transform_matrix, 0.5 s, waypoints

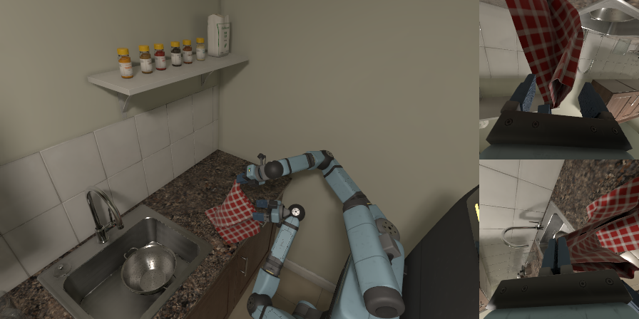R 640 -117 1240, 81 11 -57, -41 -60 -69, 3. L 544 -127 1104, 94 30 -18, -31 95 1, 74. Camera 200 655 1921, 42 -72 -54, -84 -53 6
right matrix: 0.422 -0.405 0.811 0.640 -0.794 -0.597 0.115 -0.117 0.437 -0.693 -0.574 1.240; gripper: 0.003
left matrix: -0.175 -0.308 0.935 0.544 -0.050 0.951 0.304 -0.127 -0.983 0.007 -0.182 1.104; gripper: 0.074

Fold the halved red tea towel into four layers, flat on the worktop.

right gripper: 0.000
left matrix: -0.170 -0.332 0.928 0.563 -0.054 0.943 0.328 -0.120 -0.984 0.006 -0.178 1.100
